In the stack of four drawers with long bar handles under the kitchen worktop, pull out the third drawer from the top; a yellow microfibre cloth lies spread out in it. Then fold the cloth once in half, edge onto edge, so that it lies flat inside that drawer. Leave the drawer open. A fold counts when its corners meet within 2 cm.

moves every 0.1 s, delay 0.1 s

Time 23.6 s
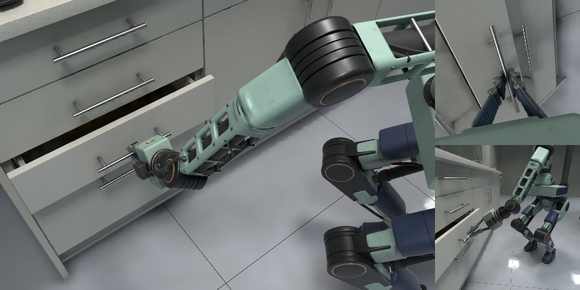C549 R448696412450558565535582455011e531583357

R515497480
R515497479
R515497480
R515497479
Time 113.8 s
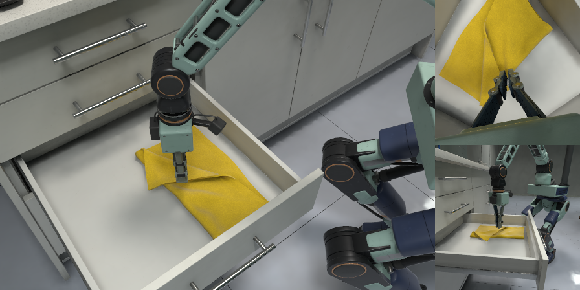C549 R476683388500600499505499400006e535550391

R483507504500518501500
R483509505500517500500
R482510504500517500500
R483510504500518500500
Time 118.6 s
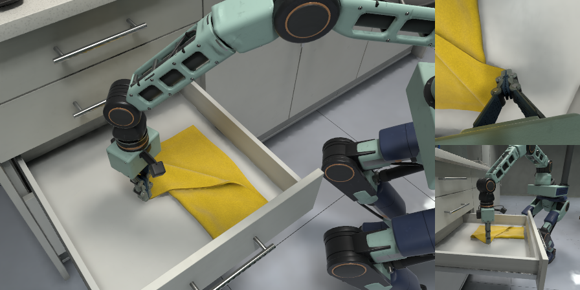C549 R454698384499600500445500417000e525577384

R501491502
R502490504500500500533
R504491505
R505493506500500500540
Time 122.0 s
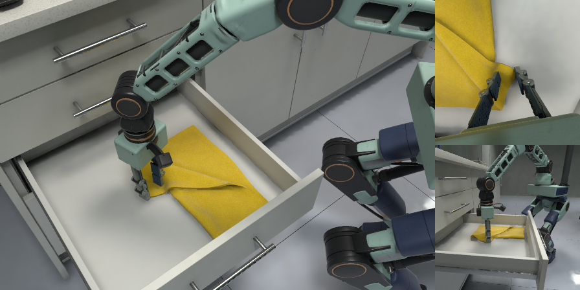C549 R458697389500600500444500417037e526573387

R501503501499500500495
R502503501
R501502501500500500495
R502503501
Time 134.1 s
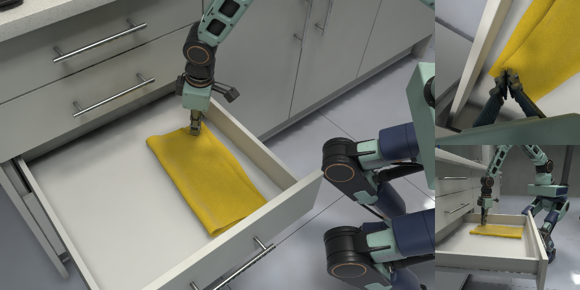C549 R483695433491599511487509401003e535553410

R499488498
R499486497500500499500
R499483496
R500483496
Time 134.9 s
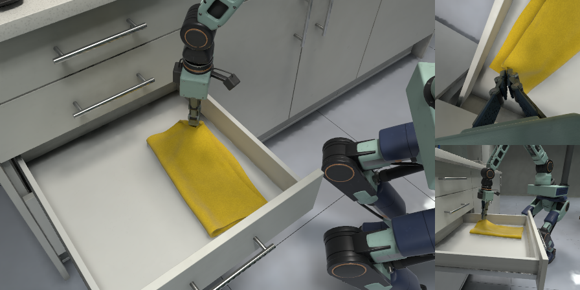C549 R483683430491599511487510401003e539545407

R501496500
hold
hold
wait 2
R501500502
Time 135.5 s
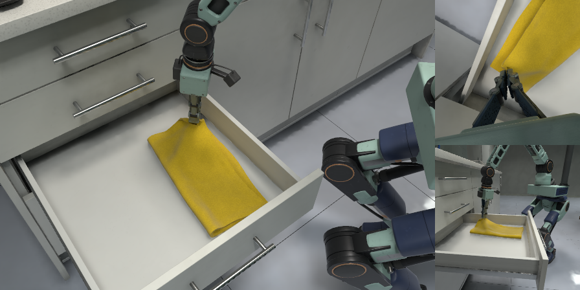C549 R483681430492599511487510401003e540544407

R502501503501500501500
R503503505
R504506505
R504511506
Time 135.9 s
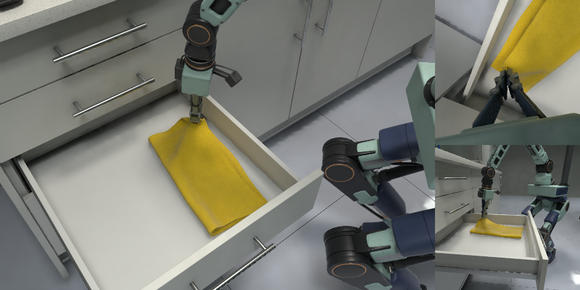C549 R484682432491599512487510401003e540544407

R503514505
R502516504
R501516504
R501517503
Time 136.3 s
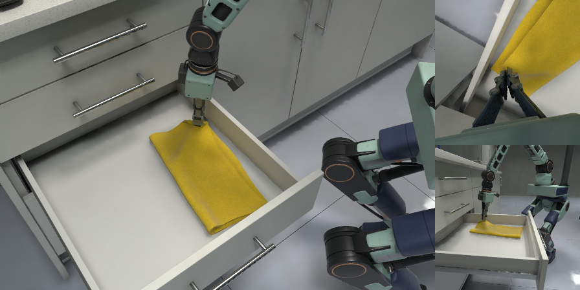C549 R485687434491599511487510401003e538547409

R501515502
R500513502
R499510501
R500506500
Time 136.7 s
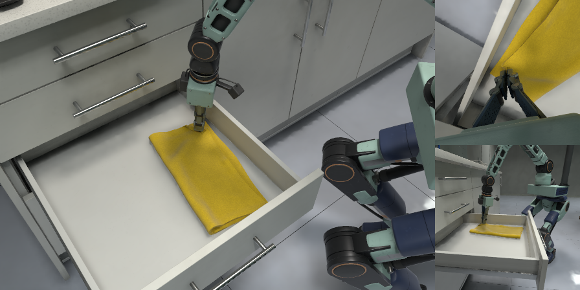C549 R485694435491599511487510401003e536552410

hold
hold
R500500500500500500514
R500500500500500500508
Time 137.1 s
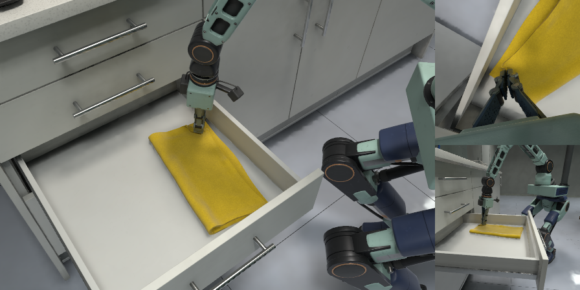C549 R485696435491599512487510401003e535553411

hold
hold
R500500500500500500512
hold
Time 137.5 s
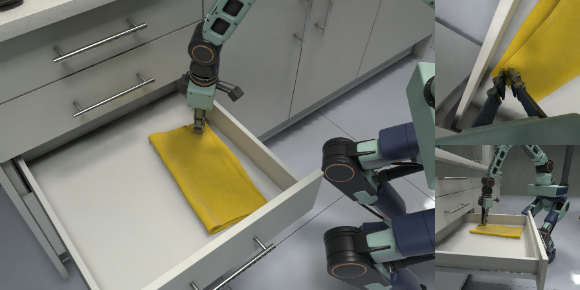C549 R485696435491599512487510401011e535553411

hold
hold
hold
hold
R500495500
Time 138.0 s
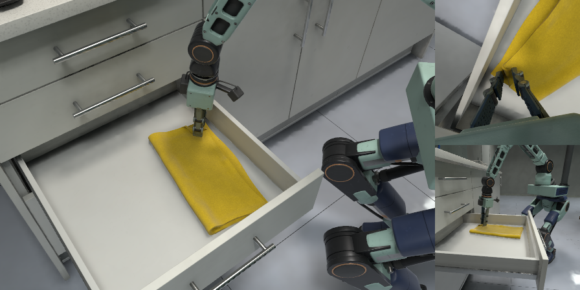C549 R485696435491599512487510401023e535553411

R499489499499499499500
R500482497
R501477495
R501471491
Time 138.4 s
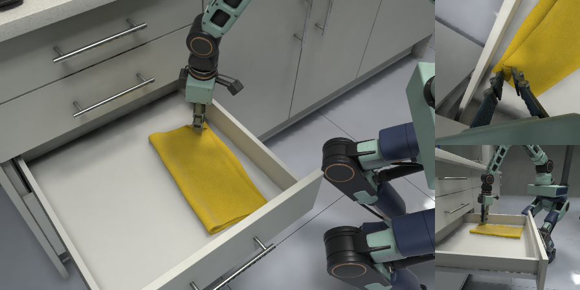C549 R485690434491599511488510401023e537550411

R499472491
R500482494
hold
hold
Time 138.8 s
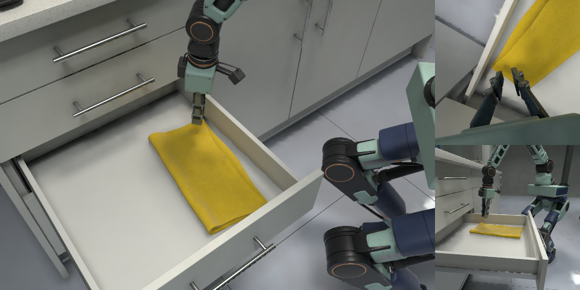C549 R485680431491599511488510401023e542542408

hold
hold
R502492492
R506483484499499499500
R507477478499498499500
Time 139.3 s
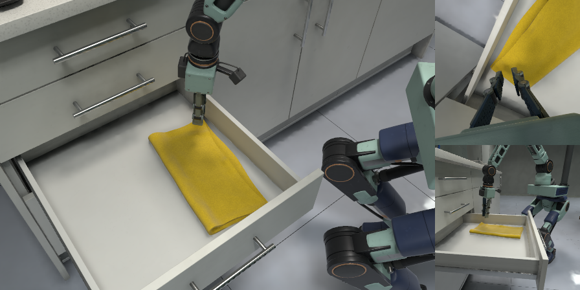C549 R486678429492599510488509401023e542541407

R508476475499498499518
R510473472499498498500
R511472472498497498540
R512473469498497498500
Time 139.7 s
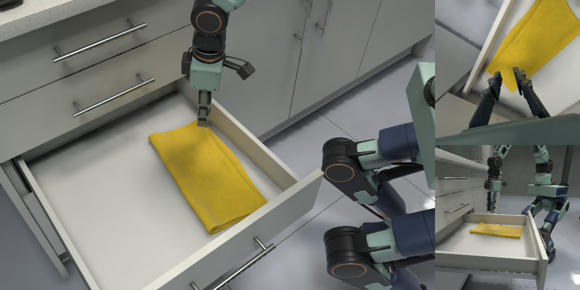C549 R490667418493599509491508401037e549533401

R512473467498497498540
R511474466498497498529
R512475465498497497537
R512478465498497497500
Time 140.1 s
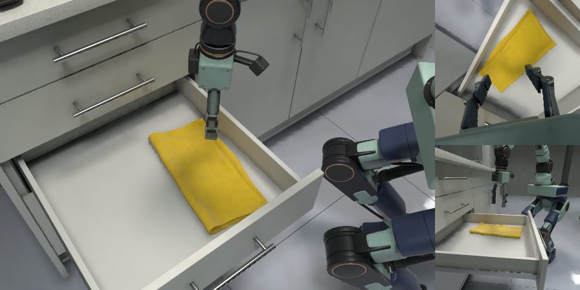C549 R495655404495600506496505400092e558525396

R511481467498497498529
R511484468498497498500
R511487470498498498524
R511489472498498498500
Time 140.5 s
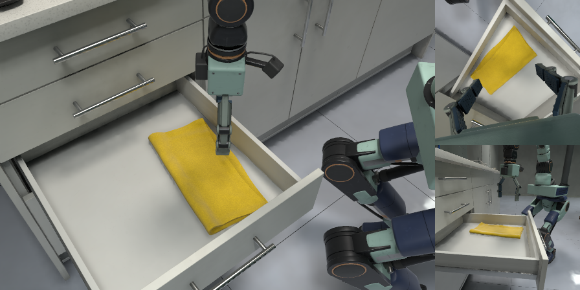C549 R500647389497600503501503400132e565520391

R509490474498498498500
R508493478498498498500
R506495482498498499500
R504497490
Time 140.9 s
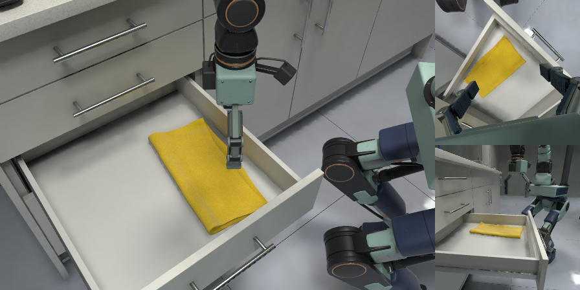C549 R504644379499600500504500400138e569518389

hold
hold
hold
hold
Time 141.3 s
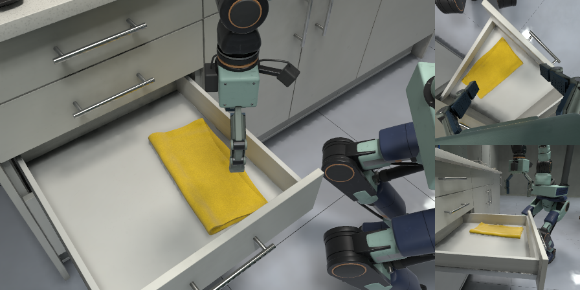C549 R504643377500600500504500400138e570517388

hold
hold
hold
hold
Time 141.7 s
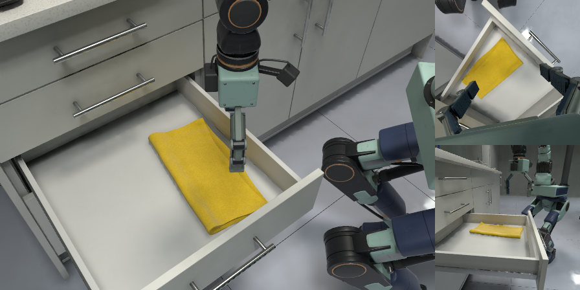C549 R504643377500600500504500400138e570517388

hold
hold
hold
hold
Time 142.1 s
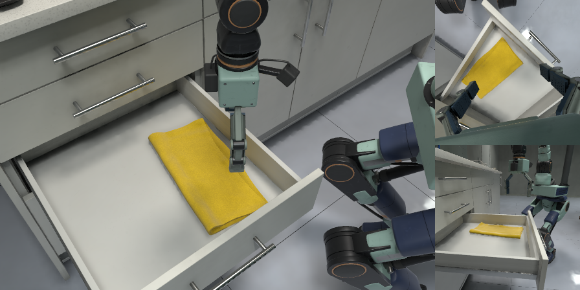C549 R504643377500600500504500400138e570517389

done
